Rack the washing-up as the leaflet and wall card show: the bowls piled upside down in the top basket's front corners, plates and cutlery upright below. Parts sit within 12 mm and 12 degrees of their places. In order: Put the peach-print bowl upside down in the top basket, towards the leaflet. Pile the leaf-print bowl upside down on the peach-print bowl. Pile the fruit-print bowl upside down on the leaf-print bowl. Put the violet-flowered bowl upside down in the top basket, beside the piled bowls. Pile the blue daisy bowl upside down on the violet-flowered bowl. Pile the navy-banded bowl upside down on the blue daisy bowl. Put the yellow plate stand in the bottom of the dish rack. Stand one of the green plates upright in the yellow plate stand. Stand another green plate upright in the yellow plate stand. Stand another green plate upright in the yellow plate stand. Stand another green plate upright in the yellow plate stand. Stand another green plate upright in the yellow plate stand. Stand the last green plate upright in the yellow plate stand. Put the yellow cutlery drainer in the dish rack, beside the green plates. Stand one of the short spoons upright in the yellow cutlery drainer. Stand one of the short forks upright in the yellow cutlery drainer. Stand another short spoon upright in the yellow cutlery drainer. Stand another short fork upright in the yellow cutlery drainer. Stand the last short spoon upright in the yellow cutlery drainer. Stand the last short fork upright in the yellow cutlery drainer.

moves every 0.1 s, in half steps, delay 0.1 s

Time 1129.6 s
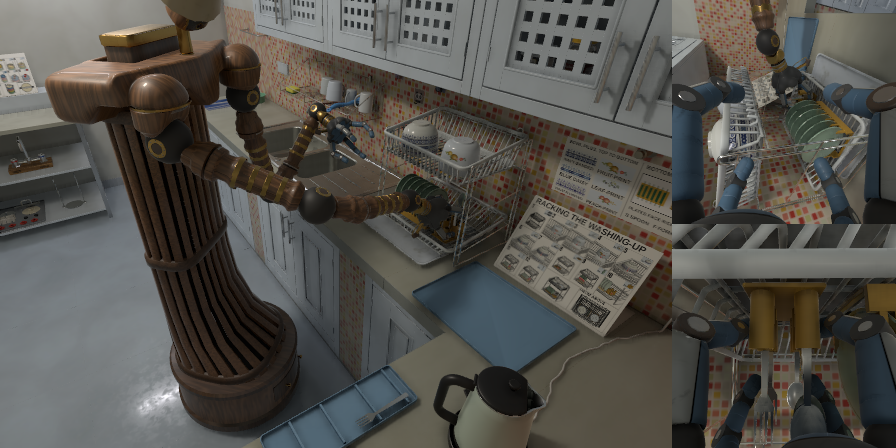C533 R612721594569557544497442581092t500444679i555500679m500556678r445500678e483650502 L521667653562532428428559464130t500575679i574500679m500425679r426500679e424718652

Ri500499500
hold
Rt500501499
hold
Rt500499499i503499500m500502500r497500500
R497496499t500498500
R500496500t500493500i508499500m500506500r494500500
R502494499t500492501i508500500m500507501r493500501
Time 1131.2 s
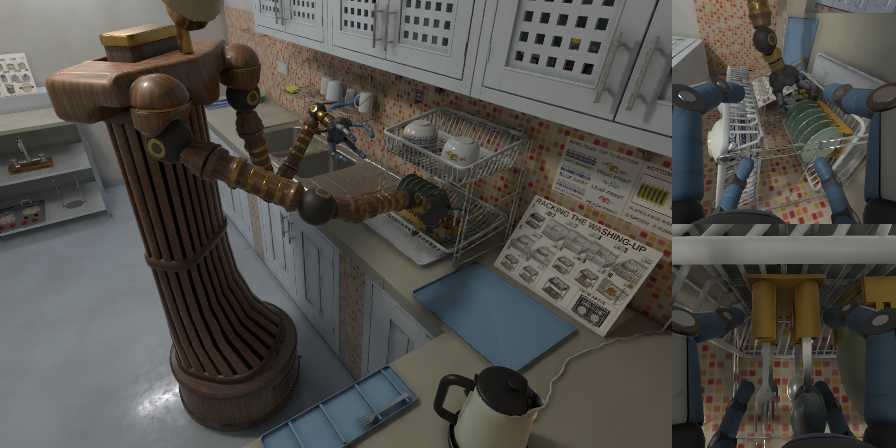C533 R609718592569557544497442581136t500422679i578500679m500577679r422500679e481651495 L522667653562531428428559464130t500575679i574500679m500425679r426500679e424718652

R454486472i501500500m500501500r499500500
R451490471
R449492470t500501500i499500500m500499500r501500500
R448494468
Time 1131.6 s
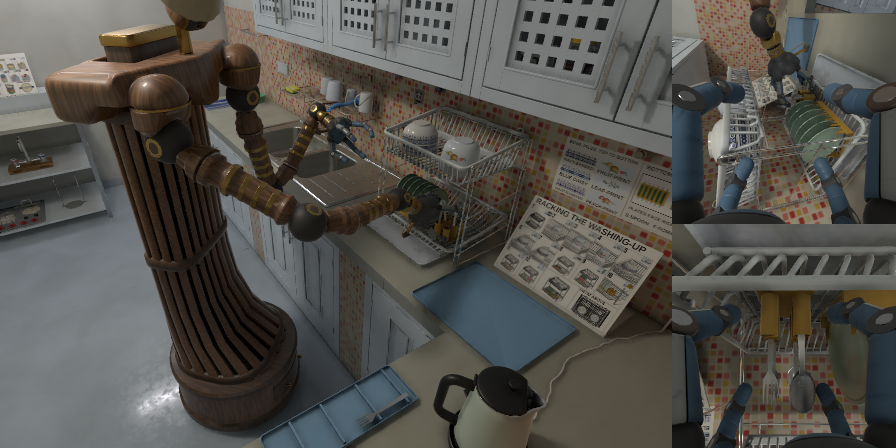C533 R599716586570557544497442581139t500421679i579500679m500579679r421500679e475656482 L521667653562531428428559464130t500575679i574500679m500425679r426500679e424718652

R453496475t500505500i495500500m500495500r504500500e481504460
R465496485499498503500r505500500e493492475
R481496494496498506500t500509500i490500500m500491500r510500500
R492498503496498506500t500505500i495500500m500495500r506500500
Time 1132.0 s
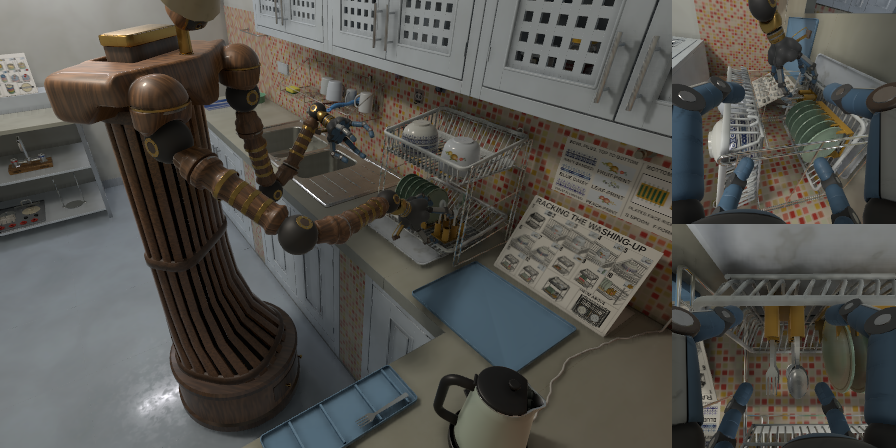C533 R590715581569558544497442582130t500425679i576500679m500575679r424500679e472656475 L521667653562532428428559464130t500575679i574500679m500425679r426500679e424718652

R497498510496498506500i495500500m500495500r504500500
R496498508496498506500t500501500m500498500
R497496503496498506500t500506500i493500500m500493500r507500500
R496498506496498508500t500512500i488500500m500489500r512500500
